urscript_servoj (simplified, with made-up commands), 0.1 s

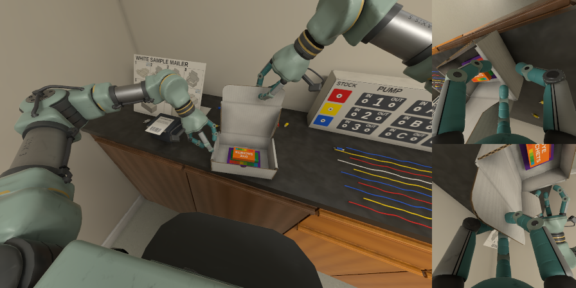R joints 107 27 -81 87 -104 92 89, 572 -32 264, 25 43 -87, -62 76 20, 0, tips 0 -7 145, 8 5 146, -6 1 146. L joints 92 47 -87 110 -101 83 130, 476 130 88, 2 -43 -90, -4 90 -43, 46, tips 0 30 147, 29 -14 148, -26 -15 147. Torso joints 405. Base. Head 13 46. Camera 106 18 486, 68 15 -72, 22 -98 0
right: servoj([1.8759, 0.4715, -1.4123, 1.5125, -1.8173, 1.6144, 1.5494])
right: rq_move(255)
right: set_thumb([0.000, -0.007, 0.145])
right: set_index([0.008, 0.005, 0.146])
right: set_middle([-0.006, 0.001, 0.146])
left: servoj([1.6114, 0.8182, -1.5264, 1.9133, -1.7551, 1.4565, 2.2619])
left: rq_move(173)
left: set_thumb([0.000, 0.030, 0.147])
left: set_index([0.029, -0.014, 0.148])
left: set_middle([-0.026, -0.015, 0.147])
set_torso([0.405])
set_base([0.000, 0.000, 0.0000])
set_head([0.2188, 0.7992])

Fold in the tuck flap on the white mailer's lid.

right: servoj([1.8739, 0.4773, -1.4100, 1.5261, -1.8236, 1.6064, 1.5592])
right: rq_move(185)
right: set_thumb([0.000, 0.020, 0.125])
right: set_index([-0.027, -0.015, 0.114])
right: set_middle([0.028, -0.016, 0.112])
left: servoj([1.5867, 0.8062, -1.5327, 1.9159, -1.7767, 1.4326, 2.2816])
left: rq_move(174)
left: set_index([0.026, -0.015, 0.147])
set_base([0.000, 0.000, 0.0003])
